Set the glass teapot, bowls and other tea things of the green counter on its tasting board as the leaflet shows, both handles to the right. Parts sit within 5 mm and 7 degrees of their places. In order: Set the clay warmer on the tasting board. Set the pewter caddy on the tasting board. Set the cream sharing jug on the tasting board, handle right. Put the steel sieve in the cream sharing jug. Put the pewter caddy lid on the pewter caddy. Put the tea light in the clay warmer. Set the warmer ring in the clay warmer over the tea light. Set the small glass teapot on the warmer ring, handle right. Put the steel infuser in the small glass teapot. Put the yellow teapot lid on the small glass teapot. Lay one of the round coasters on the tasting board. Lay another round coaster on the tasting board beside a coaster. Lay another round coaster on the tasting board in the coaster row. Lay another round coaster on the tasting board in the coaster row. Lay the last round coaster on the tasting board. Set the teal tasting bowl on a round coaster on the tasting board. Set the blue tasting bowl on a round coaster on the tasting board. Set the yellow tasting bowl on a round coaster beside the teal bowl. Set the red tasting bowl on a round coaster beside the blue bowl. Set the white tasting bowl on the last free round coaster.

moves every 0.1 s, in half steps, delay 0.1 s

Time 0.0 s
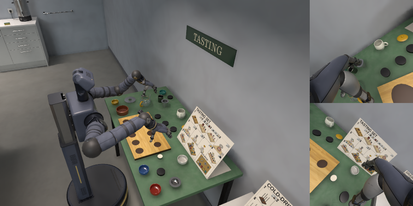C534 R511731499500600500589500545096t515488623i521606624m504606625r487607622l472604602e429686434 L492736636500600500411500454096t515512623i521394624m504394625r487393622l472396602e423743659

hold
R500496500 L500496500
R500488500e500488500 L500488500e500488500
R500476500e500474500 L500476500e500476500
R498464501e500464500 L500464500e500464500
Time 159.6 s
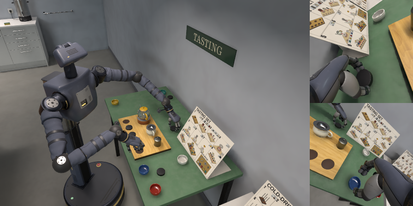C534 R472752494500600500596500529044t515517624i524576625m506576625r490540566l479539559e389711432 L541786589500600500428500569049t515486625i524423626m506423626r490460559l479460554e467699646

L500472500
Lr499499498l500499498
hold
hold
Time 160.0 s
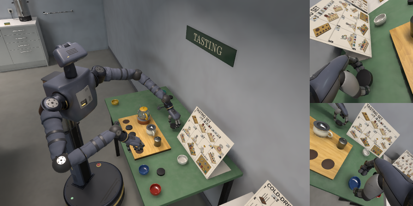C534 R472752494500600500596500529044t515517624i524576625m506576625r490540566l479539559e389711432 L541781589500600500428500569049t515486625i524423626m506423626r490459557l478459552e466698647

Lr500498499
L497496499
L494476496
L484456492
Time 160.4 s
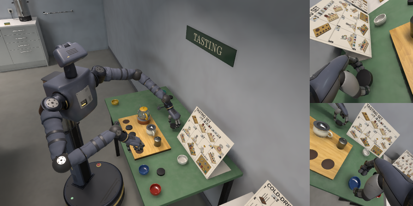C534 R472752494500600500596500529044t515517624i524576625m506576625r490540566l479539559e389711432 L541780589500600500428500569049t515486625i524424626m506423626r490457555l478459551e466697648

L460450475
L435454464
L421460455
L416466452
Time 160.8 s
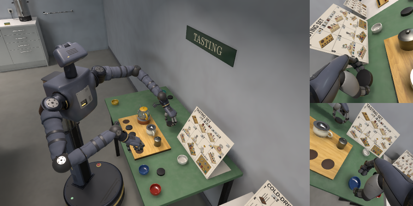C534 R472752494500600500596500529044t515517624i524576625m506576625r490540566l479539559e389711432 L528770582501600500428500569049t515486625i524424626m506423626r490457555l478459551e463691655

L415472451e489490515
L415476451e493492509
L412484449
L410494448
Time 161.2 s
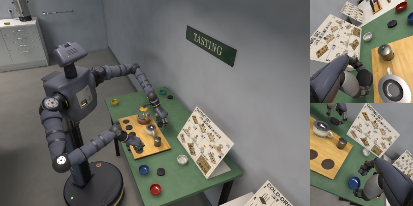C534 R472752494500600500596500529044t515517624i524576625m506576625r490540566l479539559e389711432 L510764571501600500428501569049t515486625i524424626m506423626r490457555l478459551e461690658

L410500448501500502500
L412500448
L412502448
L412506449
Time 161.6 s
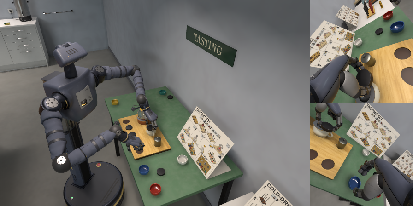C534 R472752494500600500596500529044t515517624i524576625m506576625r490540566l479539559e389711432 L490765560500600500428500569049t515486625i524424626m506423626r490457555l478459551e462695655

L416522452e516536465
L421542455
L429556458
L435562464
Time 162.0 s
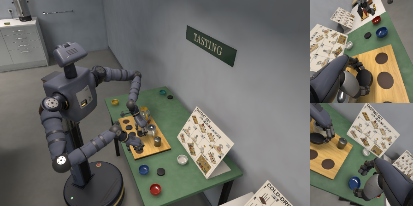C534 R472752494500600500596500529044t515517624i524576625m506576625r490540566l479539559e389711432 L473772550500600500427500569049t515486625i524424626m506423626r490457555l478459551e464705646

L455558475
L476548488
L492528497
hold
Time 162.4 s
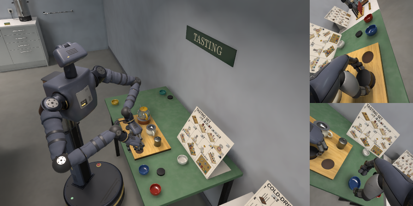C534 R472752494500600500596500529044t515517624i524576625m506576625r490540566l479539559e389711432 L467783547500600500428500569048t515486625i524424626m506423626r490457555l478459551e463713641

hold
hold
L503504501
L503508501
L501510502
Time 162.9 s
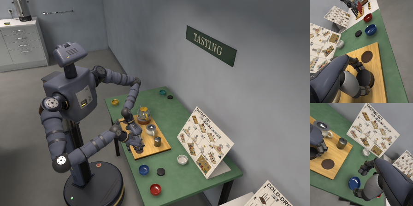C534 R472752493500600500596500529044t515517624i524576625m506576625r490540566l479539559e389711432 L467783547500600500428500569048t515486625i524424626m506423626r490457555l478459551e463713642

L500510500
L500508500
L500508500
hold
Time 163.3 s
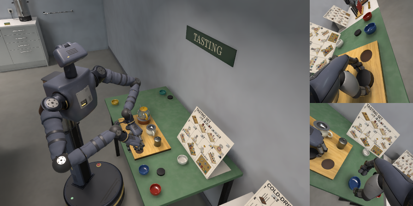C534 R472752493500600500596500529044t515517624i524576625m506576625r490540566l479539559e389711432 L467785547500600500428500569048t515486625i524424626m506423626r490457555l478459551e462714641

hold
Lt500480497
hold
Lt500485498i500507499m500508499
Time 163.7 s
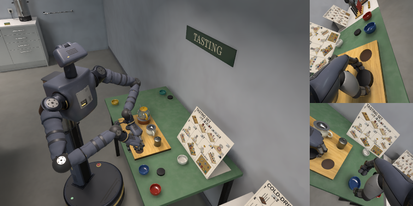C534 R472752494500600500596500529044t515517624i524576625m506576625r490540566l479539559e389711432 L467786547500600500428500569048t515486625i524424626m506423626r490457555l478459551e462714641

L500498500t500495500i500502500m500503500
L500496500t500501500i500499500m500499500
L500496500t500502500i499498500m500498500
L500492500t501503500i499496500m500497500e506490500
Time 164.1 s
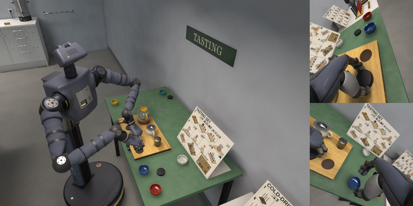C534 R472752494500600500596500529044t515517624i524576625m506576625r490540566l479539559e389711432 L467785547500600500428500569052t515488625i524422626m506421626r490457555l478459551e462714641

L503470501t501504500i500496500m500496500
L509448505500498500500t500503500i500495500m500496500r500502504l500500503
L525436524500492500500t500509500i500489500m500489500l500501503
L539432549500486500500t500507500m500491500r500502507l501502506
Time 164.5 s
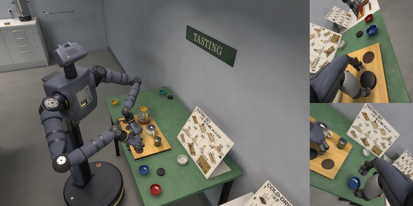C534 R472752493500600500596500529044t515517624i524576625m506576625r490540566l479539559e389711432 L469778548500600500427500568060t515492625i524417626m506417626r490458558l478459552e464709644

L547438572500480500500m500494499r500500504l500501503
L547446584500478500500r500500502l500500503
L545452590500478500500r500500502l500500502
L543452590500476500500t499500500
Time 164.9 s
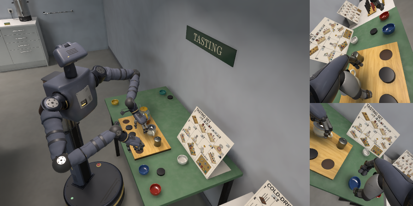C534 R472752494500600500596500529044t515517624i524576625m506576625r490540566l479539559e389711432 L479765564500600500417500556075t516498625i524409626m506409625r490459562l478460557e457696659

L538452593501476502500r500500502
L534452594501476502500r500500502l501500501
L532452595500476500500
L529456598500476500500r500501501
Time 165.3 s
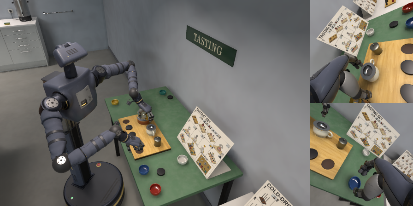C534 R472752494500600500596500529044t515517624i524576625m506576625r490540566l479539559e389711432 L487754584500600500409500541075t515498625i524409626m506409625r490459565l479460559e445683672

L526462602500476500500l500500501
L525468604502476499500
L525484604502474499500e436462528
L522502606500474500500e438472523
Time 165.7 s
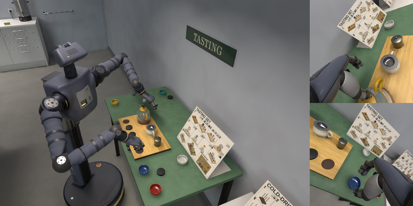C534 R472752494500600500596500529044t515517624i524576625m506576625r490540566l479539559e389711432 L494747609500600500402500521075t515498625i524409626m506409625r490460566l479461560e430672680

L520520606500476500500
L519534605500476500500
L516546602500476500500
L515552600502476499500
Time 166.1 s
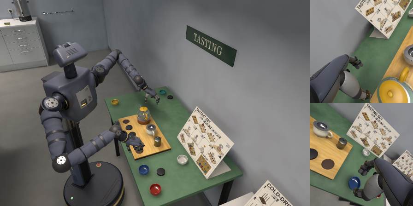C534 R472752494500600500596500529044t515517624i524576625m506576625r490540566l479539559e389711432 L498753631500600499400500503075t515498625i524409626m506409625r490460566l479461560e421668683

L513554596502478499500
L513556596500478500500
L513556596500478500500
L513556596500478500500
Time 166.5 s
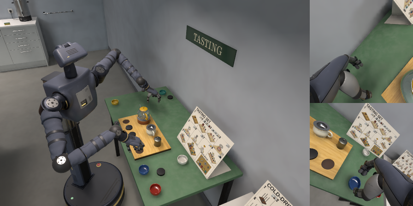C534 R472752494500600500596500529044t515517624i524576625m506576625r490540566l479539559e389711432 L501764650500600499401500488075t515498625i524409626m506409625r490460566l479461560e422668682

L514556593500478500500
L514556587502478499500
L509554563502484499500
L504548535502492499500
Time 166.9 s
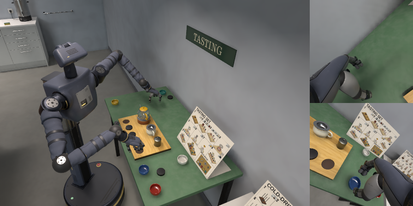C534 R472752494500600500596500529044t515517624i524576625m506576625r490540566l479539559e389711432 L504776669500600500404500473075t515498625i524409626m506409625r490460566l479460560e427672681

L502528514
hold
L500500500
hold
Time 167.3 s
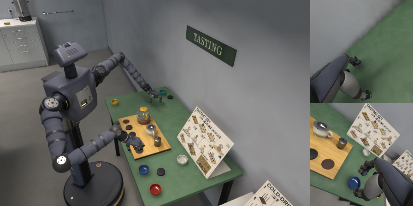C534 R472752494500600500596500529044t515517624i524576625m506576625r490540566l479539559e389711432 L504781672500600500404500471075t515498625i524409626m506409625r490460566l479461560e429674680

hold
B500500501
B502500507
B505500519
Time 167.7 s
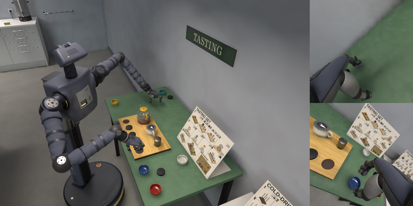C534 R472752494500600500595500530044t515517624i524576625m506576625r490540566l479539559e390711432 L504781673500600500405500470075t515498625i524409626m506409625r490460566l479461560e428674681

L498500501 B509500533
R503500503 B513501546
B516501557
L500500504 B518501565
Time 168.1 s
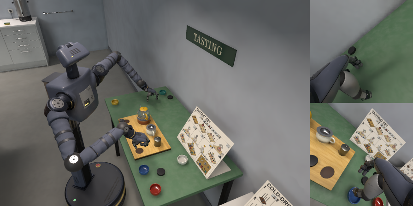C534 R484752507500600500591500542044t515517624i524576625m506576625r490540566l479539559e411711435 L492781688500600500409500458075t515498625i524409626m506409625r490460566l479461560e417674686

R501500502 L499500503 B520501570
L498500501500498500500 B521501575
B522502577
L500500500 B521502577
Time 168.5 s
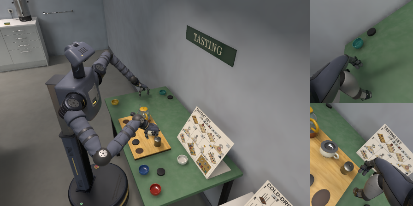C534 R501752532500600500580500560044t515517624i524576625m506576625r490540566l479539559e445711446 L469781711500600500421500439075t515498625i524409626m506409625r490460566l479461560e396674693

B520502572
B519501564
B517501556
B513501547
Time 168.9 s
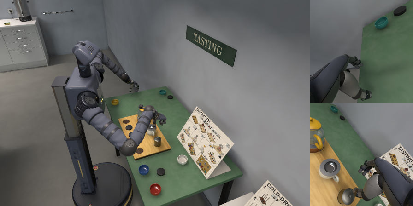C534 R512752560500600500565500576044t515517624i524576625m506576625r490540566l479539559e473711462 L442781728500600500436500423075t515498625i524409626m506409625r490460566l479461560e377674694

B509501535
R497500497 L500498500 B506500520
L501498497
R500500496 L503498497500502500500 B500500493
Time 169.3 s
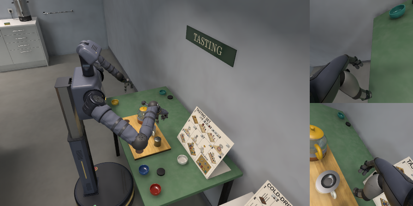C534 R513752567500600500561500580044t515517624i524576625m506576625r490540566l479539559e482711469 L435781731500600500440500420075t515498625i524409626m506409625r490460566l479461560e370674694

B500500479
B500500466
R501500497 L504500498 B500500454
R500500496 L506500498 B500500444
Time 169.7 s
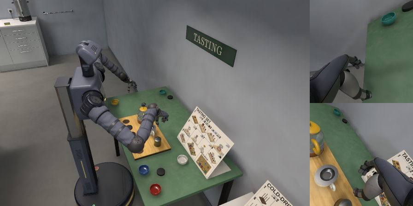C534 R514752556500600500568500574044t515517624i524576625m506576625r490540566l479539559e474711461 L451781726500600500432500426075t515498625i524409626m506409625r490460566l479461560e382674695

B500500435
B500500430
R499500498 B500500426
B500500424
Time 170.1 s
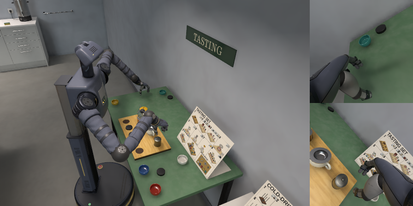C534 R511752529500600500581500558044t515517624i524576625m506576625r490540566l479539559e452711445 L486781709500600500419500442075t515498625i524409626m506409625r490460566l479461560e411674693

B500500424
B500500428
B500500433
B500500441
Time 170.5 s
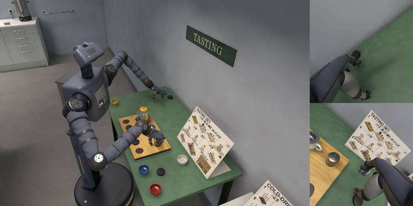C534 R502752503500600500592500539044t515517624i524576625m506576625r490540566l479539559e427711433 L516781684500600500408500461075t515498625i524409626m506409625r490460566l479460560e441674684

B500500451
B500500462
R501500502 L499500503 B500500474
B500500487
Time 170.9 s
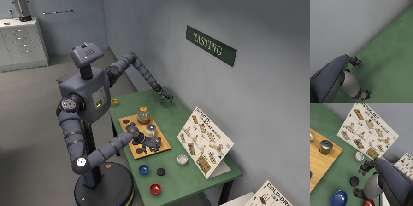C534 R495752489500600500596500528044t515517624i524576625m506576625r490540566l479539559e411711429 L531781667500600500404500472075t515498625i524409626m506409625r490460566l479460560e456674677

R502498504 L497500503
hold
hold
hold
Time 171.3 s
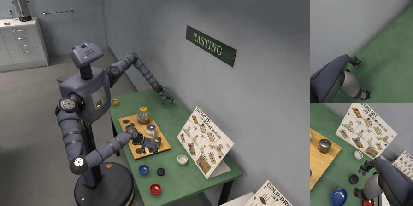C534 R495752489500600500596500527044t515517624i524576625m506576625r490540566l479539559e411711429 L531781667500600500404500473075t515498625i524409626m506409625r490460566l479461560e456674677

hold
R513522495500504500500t500494500i500506500m500506500 L501476508
R529546490500508500500t500486500i500514500m500514500 L504454520500498500500
R542568487500510500500t500486500i500514500m500514500 L508452546500494500500
